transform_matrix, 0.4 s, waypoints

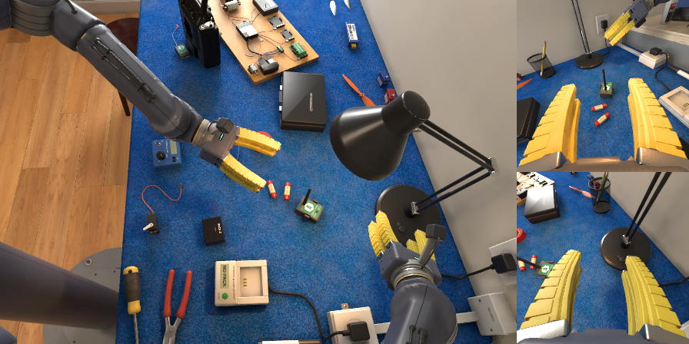R 588 -655 130, 76 27 -59, 22 -96 -16, 70. L 538 -351 145, 25 -92 -29, -97 -26 0, 81. Camera 215 -515 811, 40 24 -89, 58 -81 5
right matrix: 0.611 0.219 0.761 0.588 0.007 -0.963 0.271 -0.655 0.792 -0.160 -0.590 0.130; gripper: 0.070
left matrix: 0.076 -0.966 0.248 0.538 -0.284 -0.259 -0.923 -0.351 0.956 0.000 -0.294 0.145; gripper: 0.081

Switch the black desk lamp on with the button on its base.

right matrix: 0.610 0.226 0.759 0.564 0.008 -0.960 0.279 -0.655 0.792 -0.164 -0.588 0.146
left matrix: 0.073 -0.966 0.248 0.538 -0.287 -0.258 -0.922 -0.351 0.955 -0.003 -0.296 0.145; gripper: 0.080
